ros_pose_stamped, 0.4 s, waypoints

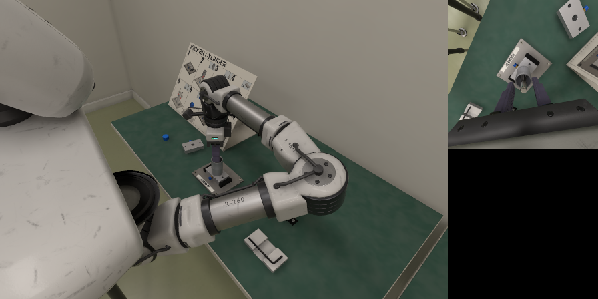R 554 195 113, 0 0 -100, 58 82 0, 36. Base. Camera 231 -327 669, 42 62 -66, 83 -55 1
pose: {position: {x: 0.5541, y: 0.1950, z: 0.1127}, orientation: {x: 0.304, y: 0.953, z: -0.001, w: 0.002}}
gripper: {position: 0.0365}
base: {forward: 0.0000, left: 0.0000, turn_left: 0.000}

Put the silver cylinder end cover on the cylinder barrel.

pose: {position: {x: 0.5552, y: 0.2006, z: 0.1590}, orientation: {x: 0.318, y: 0.948, z: -0.001, w: 0.002}}
gripper: {position: 0.0543}
base: {forward: -0.0002, left: 0.0002, turn_left: 0.000}
